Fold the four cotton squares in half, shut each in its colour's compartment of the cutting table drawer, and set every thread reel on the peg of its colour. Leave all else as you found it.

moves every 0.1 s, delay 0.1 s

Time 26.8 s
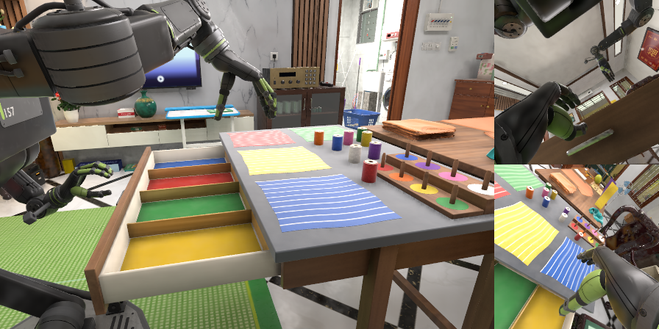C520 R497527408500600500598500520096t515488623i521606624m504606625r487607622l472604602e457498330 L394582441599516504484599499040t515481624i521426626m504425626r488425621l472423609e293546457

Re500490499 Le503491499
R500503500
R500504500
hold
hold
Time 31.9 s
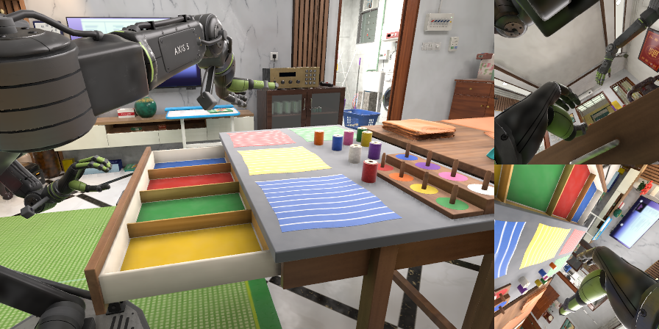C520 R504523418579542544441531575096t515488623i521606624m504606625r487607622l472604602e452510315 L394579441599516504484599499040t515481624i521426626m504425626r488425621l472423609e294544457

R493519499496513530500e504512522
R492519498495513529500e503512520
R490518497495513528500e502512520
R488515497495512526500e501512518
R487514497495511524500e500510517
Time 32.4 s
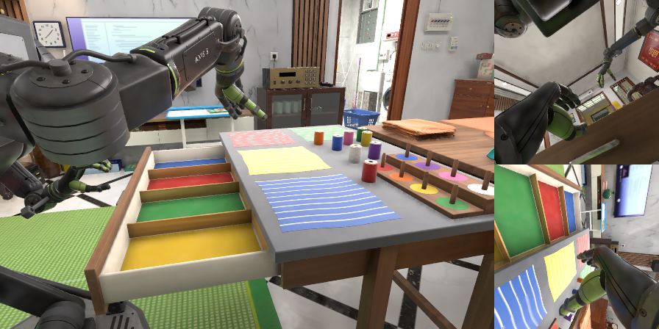C520 R498533416551583523451506587096t515488623i521606624m504606625r487607622l472604602e454517326 L394579441599516504484599499040t515481624i521426626m504425626r488425621l472423609e294544457

R486514497494509522500e500510516
R487510497495508519500e500508514
R488511496495507518500e499508512
R490508496495506516500e499506511
R491508497496505513500e499506510
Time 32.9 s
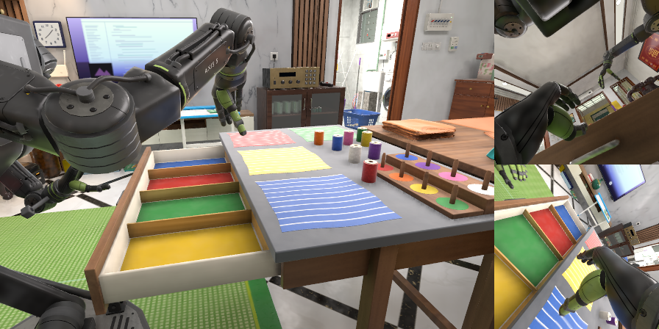C520 R489538413517598508465498594096t515488623i521606624m504606625r487607622l472604602e454522333 L394579441599516504484599499040t515481624i521426626m504425626r488425621l472423609e294544457

R492507498496504511500e499505508
R493505498497504509500e499503506
R495505499498503506500e499503504
R497504499498501503500e500501503
R499505499499500502500
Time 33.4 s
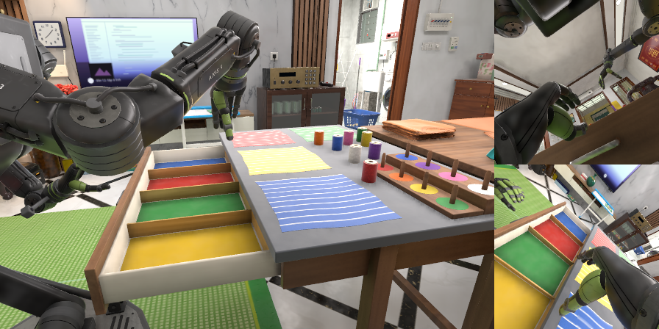C520 R484539412500600502472498596096t515488623i521606624m504606625r487607622l472604602e453524336 L394579441599516504484599499040t515481624i521426626m504425626r488425621l472423609e294544457

hold
hold
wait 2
R500505500
R500507500
hold
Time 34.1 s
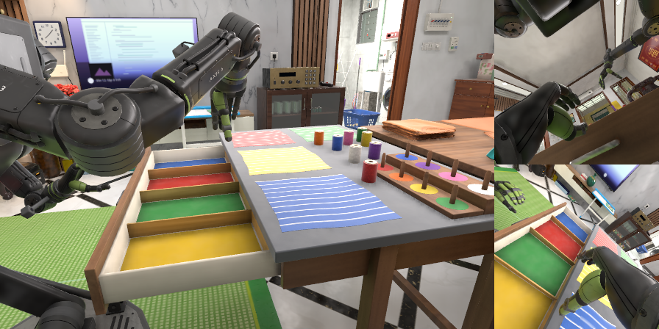C520 R484540412499600502472498596096t515488623i521606624m504606625r487607622l472604602e453524336 L394579441599516504484599499040t515481624i521426626m504425626r488425621l472423609e294544457

hold
hold
Rt500502500i500499500m500499500r500499500l500499500 L502497501t500501500i500499500m500499500r500499500l500499500
Rt500509502i500496501m500497500r500496500l500498501 L504491503500501501500t500503500i500497500m500497500r500497500l500497500
Rt500510503i500494502m500495500l500498501 L506485506
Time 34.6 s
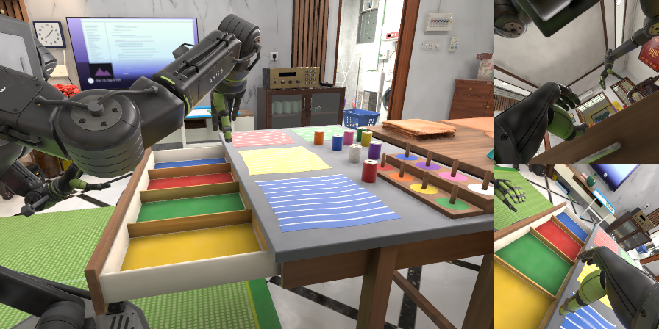C520 R484540412499600502472498596096t515491624i521604625m504605625r488605622l472603603e453524336 L395577442599517504483599499042t515481624i521425626m504424626r488424621l472422609e293543458

R501504500t500504501i500495501m500495500r500495500l500498501 L508480508500501501500t500504500i500496500m500496500r500496500l500496500
Ri500496500m500495500r500496500 L515476511500502502500
Rt500506501i500497501m500499501r500495500l500495503 L523475513500503504500
Rt500502499i500498499m500496500r500496500l500500501 L531481512500503506500
Rt500508501i500496501r500495500l500495503 L536487511500503508500
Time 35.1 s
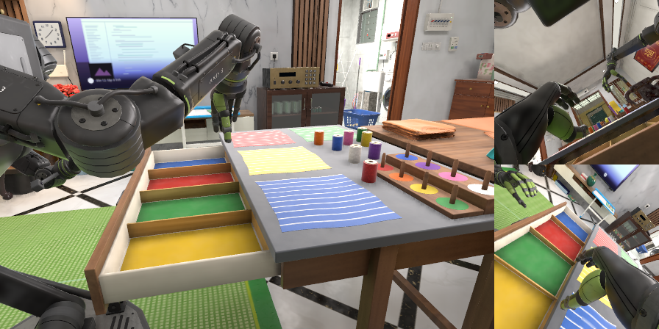C520 R484541412499600502472498596085t515499626i521598626m504600626r488598622l472600605e453524336 L405563448597523499477597500049t515485624i521421626m504421626r488421621l472419609e292539465

Rt500520501i500488501m500493500 L539490511500504509500
Rt500501499i500498499m500495500r500495500l500495502 L540492511501504510500
R500504500m500495500r500495500l500496502 L540494511502505510500
R500504501t500492498i500503499m500495500r500495500l500495502 L540495509502506511500
R499504502t500500499i500497500m500495500r500496500 L538496506503507512500
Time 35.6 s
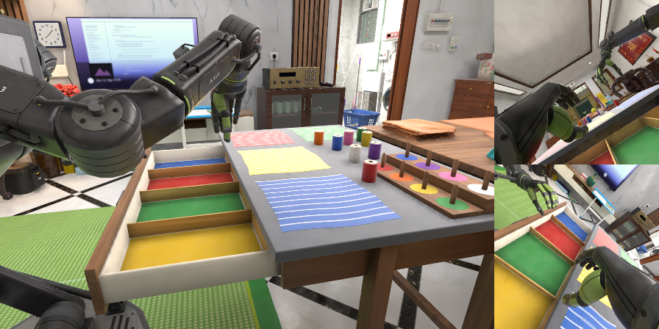C520 R484541412499600502472498596075t515503624i521593625m504591625r488591622l472592608e453524336 L427558453591542491459591505049t515485624i521421626m504421626r488421621l472419609e302548473

R499505501t500504500i500495500m500495500r500496500l500497501 L535496504504509513500
R499505501t500504500i500496500m500496500 L531497504504509512500
R500505501t500504500i500496500m500496500r500496500l500497500 L529498503504509512500
R500504502t500505500i500498500m500499500 L529498502504509512500
R499504502t500515499i500492500m500496499r500497500l500497500 L529497502504510511500
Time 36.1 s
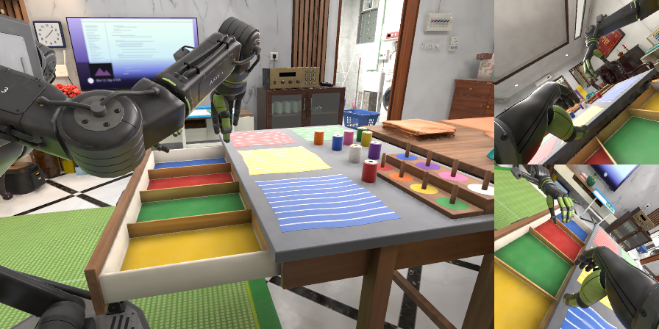C520 R484541414499600502472498596063t515508624i521587626m504585626r488585622l472587609e453525337 L444556454575563480441578521049t515485624i521421626m504421626r488421621l472419609e322554491

R499503502t500502500i500497500m500498500l500499500 L528497501504510511500
R499504502t500508500i500495500m500496500r500497500l500498500 L527497500504510511500
R499505503t500496500i500499499m500498500 L528497499505510511500e551477535
R499505503t500499500i500500499m499500500r500497500l500498500 L529498499506510511500
R498503505i500499500m500499500 L531496500506510510500
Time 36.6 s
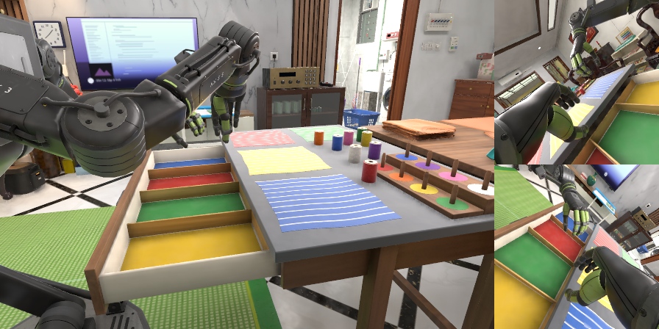C520 R484543416499600502472498596052t515514624i521581625m504582625r488582622l472584609e453525339 L460554454555579474432561540049t515485624i521421626m504421626r488421621l472419609e351543512

R498503507m500500501l500498500 L533496501507510509500
R497504510t500505500i500497501m500498500 L533496501508510508500
R497505512t500500501i501500500m500499500r500499500 L533496500509511507500
R496506514t500505500i500497500m500498500 L534498498510511505500
R496506515t500498500i500500499m500499500 L533499497510511504500
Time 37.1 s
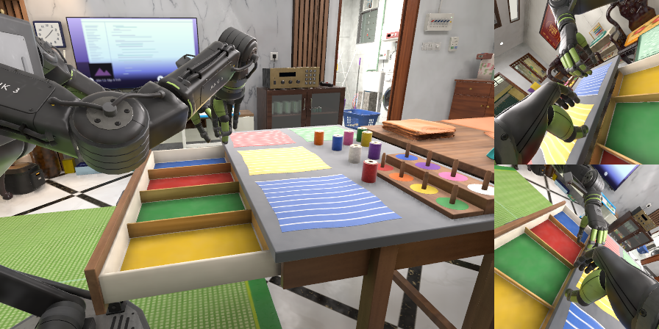C520 R483545422499600502472498596050t515516625i521580625m504580625r488580622l472582609e452525343 L478553455538590479434542562049t515485624i521421626m504421626r488421621l472419609e379536513

R496506516i500499500 L533500497510511503500
R495506518i500501500 L534499497511510502500
R495506518 L535498497511510502500
R495506518 L535497497512510502500
R495505518 L534498496512510502500
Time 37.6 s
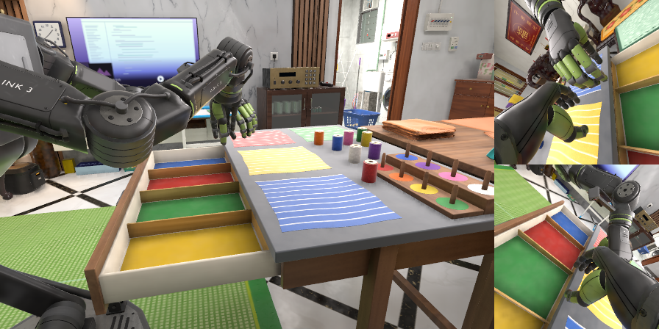C520 R481549433499600501472498596050t515514624i521579625m504580625r488580622l472582609e452526351 L497552455529595491447524581049t515485624i521421626m504421626r488421621l472419609e404531502

R496505518 L532498497511510501500
R497506516 L528499497510509501500
R496506513 L523499497508507501500
R497504509 L517499497506505501500
R497502506 L512500498505504500500
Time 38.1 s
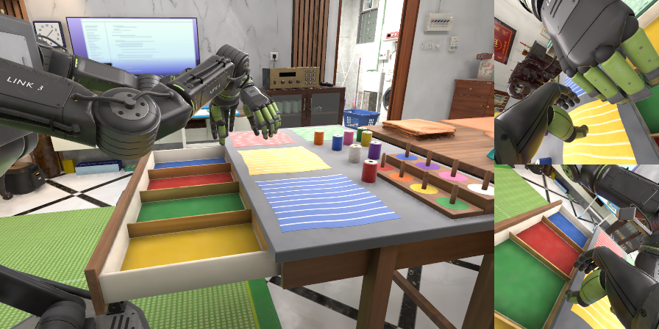C520 R479551441499600501472498596050t515514624i521579625m504580625r488580622l472582609e451525358 L512552454525597502460508591049t515485624i521421626m504421626r488421621l472419609e421521489

R498501503
L501500499
hold
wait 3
R499499498 L498500499
R499498498 L498498498
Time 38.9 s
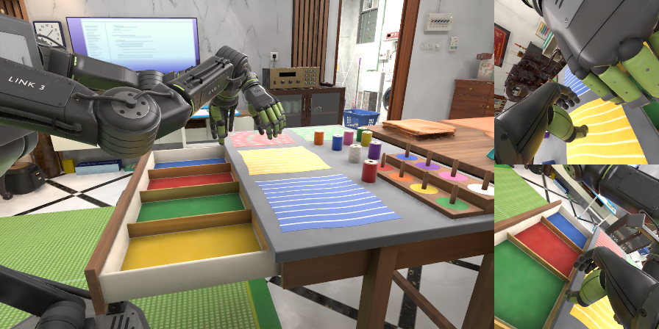C520 R479551442499600502472498596050t515514624i521579625m504580625r488580622l472582609e450525359 L513552454526597504462506592049t515485624i521421626m504421626r488421621l472419609e422520487

R499498498 L498498498
hold
hold
hold
B502503498
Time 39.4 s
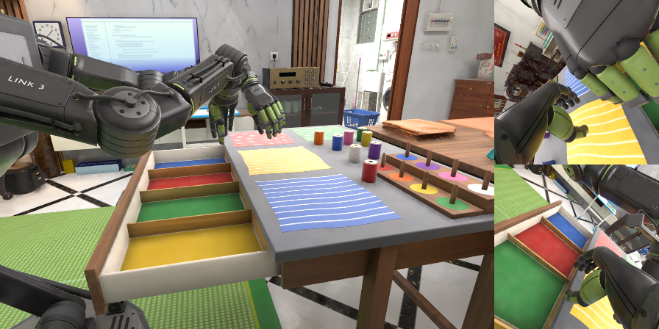C520 R479551442499600502472498596050t515514624i521579625m504580625r488580622l472582609e451525359 L513551454526597504462506592049t515485624i521421626m504421626r488421621l472419609e422520487

B508512493
B517524487
R500502503 B525534480
L501503505 B530542476
B533546473
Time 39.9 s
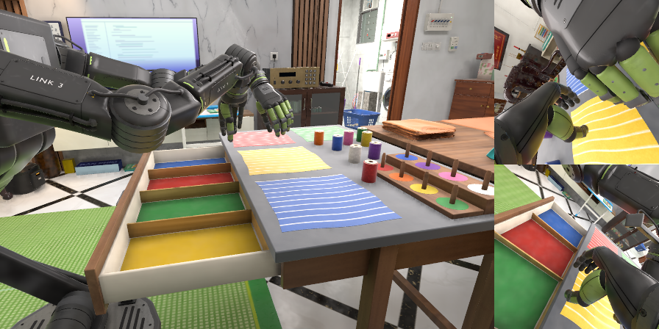C520 R489551450499600502477498597050t515514624i521579625m504580625r488580622l472582609e456525369 L524551460526597503467506594049t515485624i521421626m504421626r488421621l472419609e435520499

B535548472
B533545474
B530541476
B523532481
B516523486
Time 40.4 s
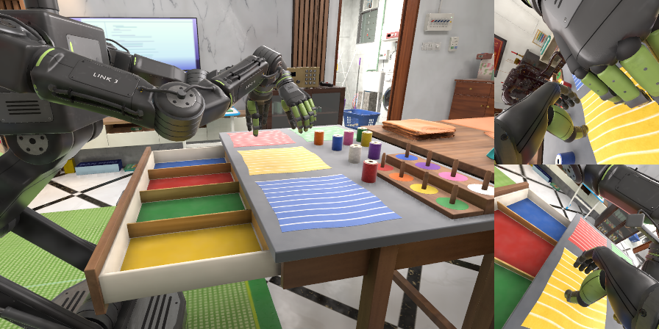C520 R507551464499600501487498599050t515514624i521579625m504580625r488580622l472582609e466525386 L543551471526597500476506597049t515485624i521421626m504421626r488421621l472419609e458520518

B508512493
hold
hold
hold
hold
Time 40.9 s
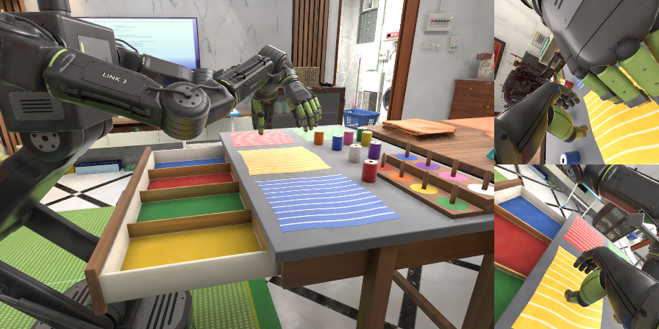C520 R508550465500600502488498599050t515514624i521579625m504580625r488580622l472582609e467525387 L544550471526596500478506597049t515485624i521421626m504421626r488421621l472419609e460520520

hold
hold
hold
hold
hold
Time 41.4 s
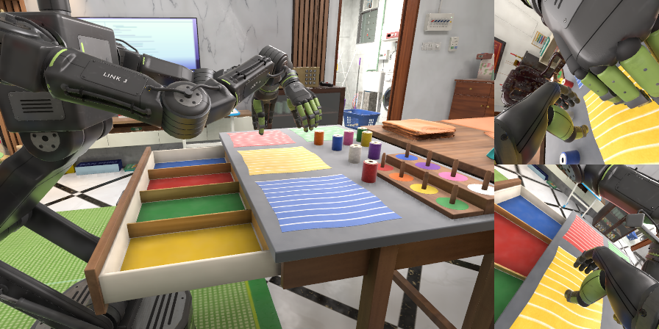C520 R509550465500600502488498599050t515514624i521579625m504580625r488580622l472582609e467525388 L544551471526597500478506597049t515485624i521421626m504421626r488421621l472419609e460520520

L499501499
R499504500 L499504500
R499508501 L500508500
R500513502 L500513501
R500516502 L500517501
R499521502 L501521501
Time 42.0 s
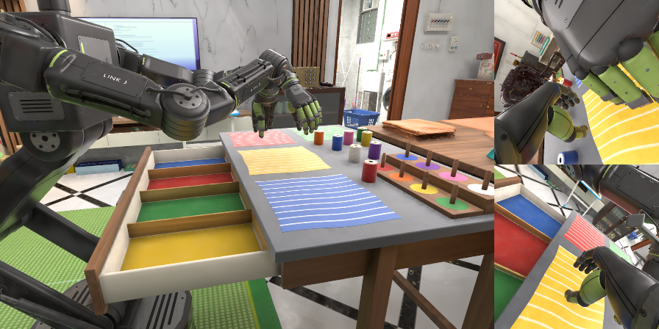C520 R509555466499600502488498599050t515514624i521579625m504580625r488580622l472582609e466527389 L545555472526597500478506597049t515485624i521421626m504421626r488421621l472419609e460522519

R500525503 L502523500
R500527503500499500500 L502525501
R501526503e498503504 L502525502
R501524502e500499501 L502522502501499499500
R500519500e500500501 L500519502
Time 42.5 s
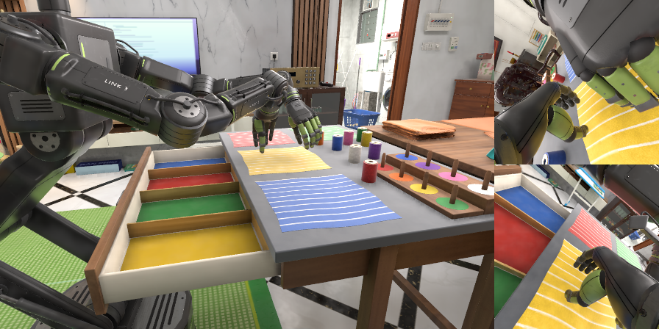C520 R510568468499600501487498599050t515514624i521579625m504580625r488580622l472582609e465530391 L546568473526597500477506597049t515485624i521421626m504421626r488421621l472419609e459526516

R499514500e499501501 L500513501
R499511501e500499501 L500509500
R499505500
hold
hold
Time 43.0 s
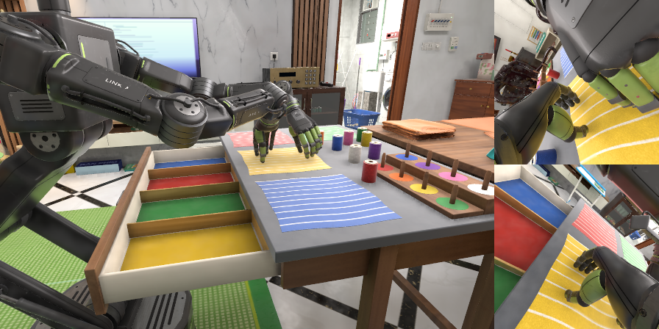C520 R510574469499600502487498599050t515514624i521579625m504580625r488580622l472582609e465530391 L547573474526596501477506597049t515485624i521421626m504421626r488421621l472419609e459528515

hold
R499501499 L499501499
R499502499 L499502499
R499503499 L499503499
R499504500 L500503499
R499504500 L500503499
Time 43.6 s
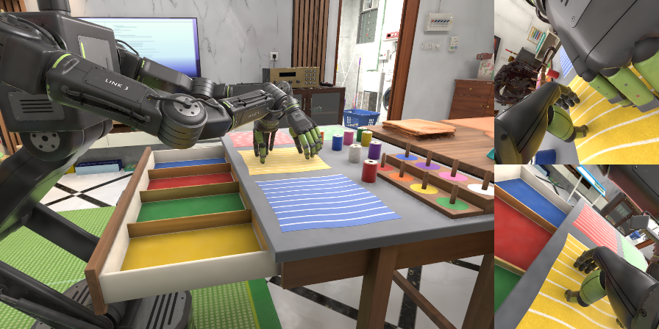C520 R510575469499600502487498599051t515514624i521579625m504580625r488580622l472582609e464531391 L547574474527596501477505597049t515485624i521421626m504421626r488421621l472419609e459528514

R499504499 L500503499
L500505500
R499505499t500501500
hold
hold
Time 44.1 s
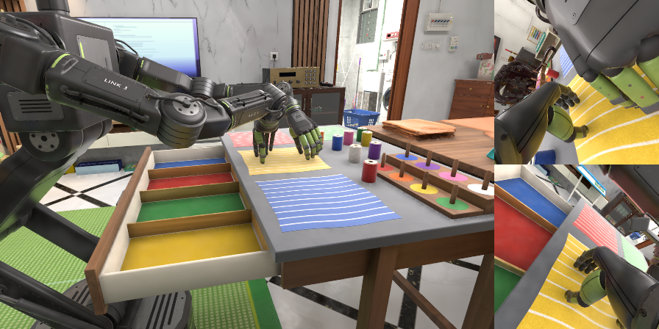C520 R510575469500600501487499599051t515513624i521579625m504580625r488580622l472582609e464531391 L547574474527596501477505597050t515486624i521421626m504421626r488421621l472419609e460527514

hold
R500504499t501502500
hold
hold
R499504499
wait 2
L499504500500500500500
L499504500502500501500
R499505499 L499504500503501501500
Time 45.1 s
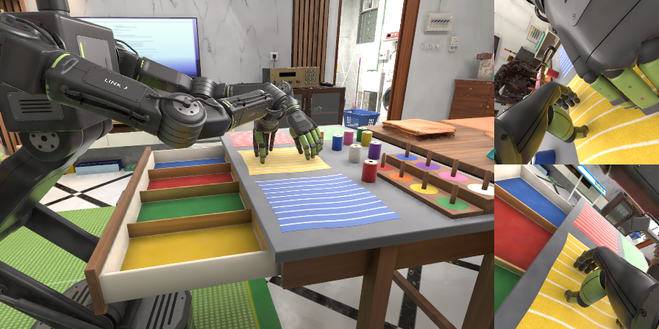C520 R510575469500600501487499599051t515514624i521579625m504580625r488580622l472582609e464531392 L547575474526597503476503597050t515486624i521421626m504421626r488421621l472419609e460527513

hold
R499504499t500502501
L500504501i500499500
Rt500507500i500497500m500498500r500494500l500494500 L500505501t500496500i500502500m500502499r500506500l500506500
Rt501519497i500490499m500494499 Lt501490499i500505499m500503499
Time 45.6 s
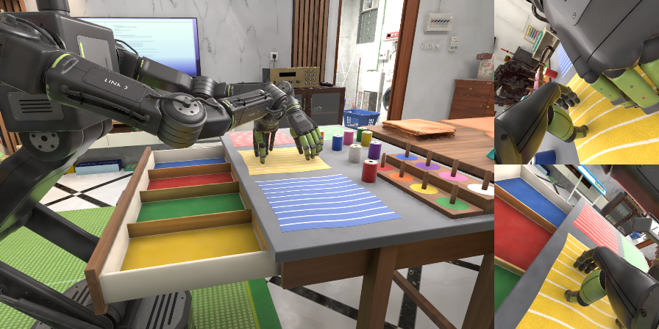C520 R510575469500600501487499599050t515514625i521579625m504579625r488579622l472581609e464531392 L547575474526597503477503597049t515485624i521421625m504421626r488421621l472419609e460527513

Rt502531492i499484497m500491498r500494500 L499504500t501483498i499509499m500505499
Rt500508499i500497500m500498500r500496500l500496500 Lt502479496i499512498m500505499r500503500l500502500
Rt500494501i500504501m500500501r500501500l500501500 L499504501t502474492i500517497m500509498r500503500l500503500
L499504502t499510502i501500501m500500501r500499500l500499500
Rt499487502i500506501m500502501r500502500 L499504502m500498501
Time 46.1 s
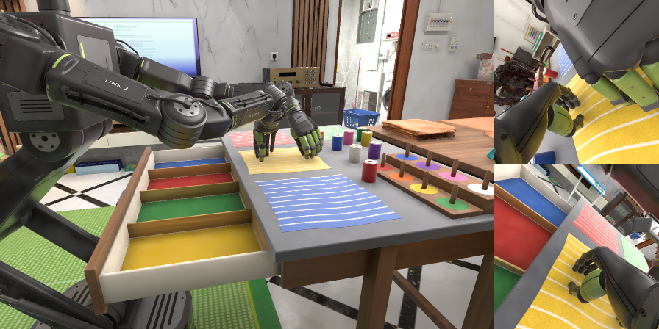C520 R510575469499600502487498599031t515527623i521573625m504573625r488574622l472576609e464531391 L548575473526597503477503597014t516460619i521434623m504429624r488428621l472426609e460527512

R499501499t499489502m500502501 L499500499500500500500i501490502
Rt500489501 L499501498i500490502
Rt500491501 Lt500505500i500492501
Rt500492501m500500499
Rt500493501m500499499
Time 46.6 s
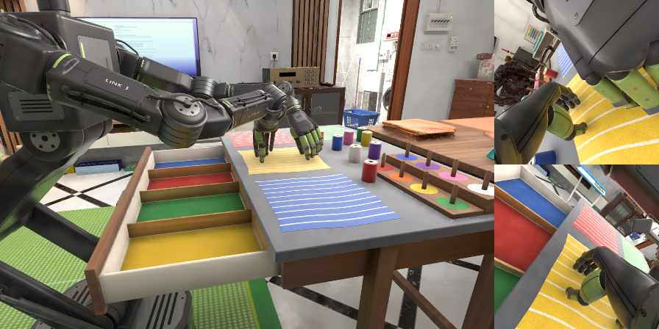C520 R510575470499600502487498599042t515519624i521575625m504575626r488575622l472577609e464531392 L548575474526597503477503597041t515481624i521425626m504425625r488426621l472424609e460527513

R500502498 Lt501500500
Lt500499500
R500503497t500495500 L499503499i500497500
R500504497t500496500
L500504499t500499500
Rt500496500 Lt501498500i501498500
R500505498 Li501499500
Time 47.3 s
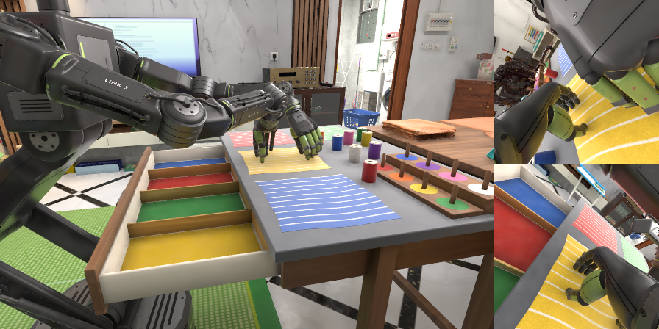C520 R510575470500600502487498599042t515518624i521575625m504574625r488575622l472577609e464531392 L548575474526597503477503597042t515482624i521424625m504425625r488426621l472424609e460527512

Rt500498500m500501500r500496500l500496500
Rt500511499i500494500m500498500r500495500l500494500
Rt500504500i500497500r500498500l500498500 Lt500497500i500500501
Rt501516497i500492498m500496499r500497500l501497500
R499504499t500502500i500499500m500500501r500499500l501499500
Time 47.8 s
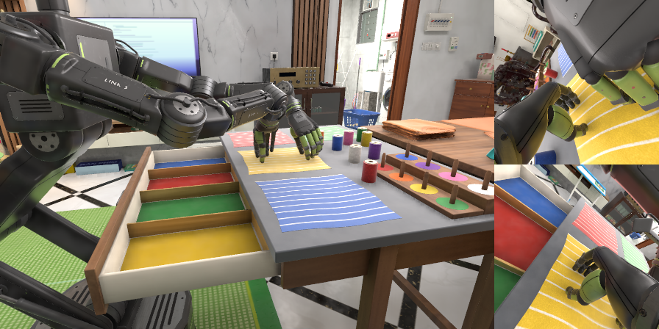C520 R510575469500600501487499599036t516521624i521570625m504572625r488571622l472573609e464530392 L548575473526596503477503597040t515480624i521425626m504425625r488426621l472424609e461526512

Rt501516497i500492499m500497500r500496500l500496500 Li500499500
Rt499501501i500502501m500500501r500499500l500499500 L499505500t500501500
Rt499499501i500504501r500503500l500503500
Rt499493502
Rt499493501m500501500
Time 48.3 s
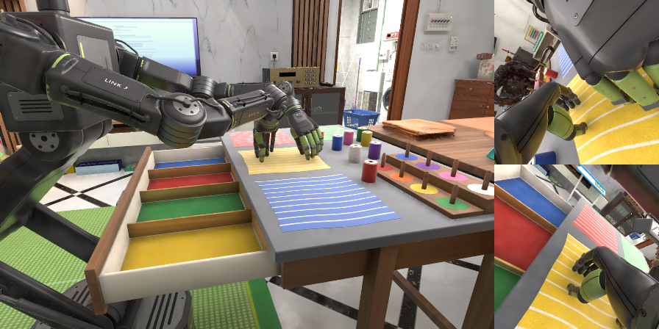C520 R510575469500600502487498599031t515526624i521571626m504571625r488571622l473573609e464531392 L548575473526596503477503597039t515480624i521426626m504425625r488426621l472424609e461527512

Rt499493501
Rt499493501
Rt499493501 Lt500502500
R500505498t499492501
R500505497
Rt499492501
Lt500502501
Rt499491501 Lt500503501
hold
Rt499491500
